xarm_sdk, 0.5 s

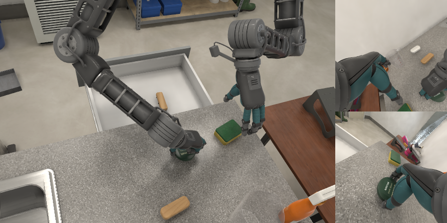R 410 -168 185, 0 0 -100, 0 100 0, 75, tips 15 3 124, 24 94 126, 6 93 126, -10 41 65. L 454 -72 419, 0 0 -100, -100 0 0, 96, tips 15 12 123, 21 -106 124, 4 -106 125, -13 -107 122. Base. Camera 781 -484 1017, -52 30 -80, 35 93 12
right.set_servo_cartesian([409.9, -168.2, 185.3, 179.9, 0.1, -179.8])
right.set_gripper_position(666)
right.move_thumb(15.4, 3.3, 124.5)
right.move_index(23.7, 93.8, 125.7)
right.move_middle(6.3, 93.2, 125.6)
right.move_ring(-9.9, 40.5, 65.2)
left.set_servo_cartesian([454.1, -72.2, 418.8, -180.0, 0.0, -90.0])
left.set_gripper_position(850)
left.move_thumb(15.0, 12.0, 123.1)
left.move_index(21.1, -105.6, 124.2)
left.move_middle(4.0, -106.2, 125.3)
left.move_ring(-12.6, -106.9, 121.5)
base.move(0.0, 0.0, 0.0)

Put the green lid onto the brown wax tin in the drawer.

right.set_servo_cartesian([375.8, -205.8, 207.0, 180.0, -0.1, -179.8])
right.set_gripper_position(526)
right.move_thumb(15.4, 17.7, 124.7)
right.move_index(22.8, 85.7, 125.8)
right.move_middle(6.3, 84.7, 124.6)
right.move_ring(-9.9, 40.5, 59.2)
left.set_servo_cartesian([453.9, -72.3, 418.6, -180.0, 0.0, -90.0])
base.move(-0.1, 0.0, 0.0)
